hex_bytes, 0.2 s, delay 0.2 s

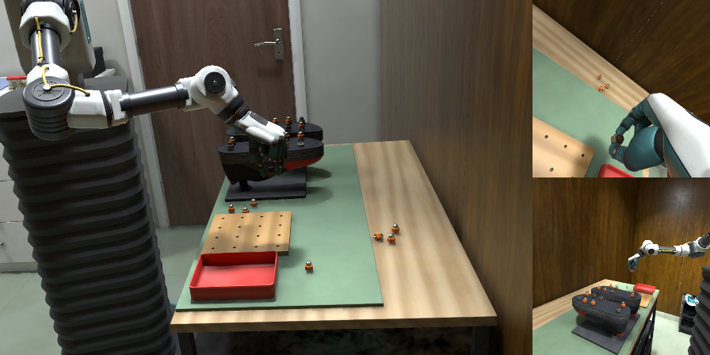R -29 435 1088, 0 100 0, 99 0 -12, 5, tips 15 33 125, 16 61 125, 7 45 63, -10 43 55, -22 42 51. Base. Camera 1439, -3 38 92, 100 9 0

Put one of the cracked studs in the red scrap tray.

6008678C77FD808B8DFFF800800800800800800800800800800800800800800800800800800
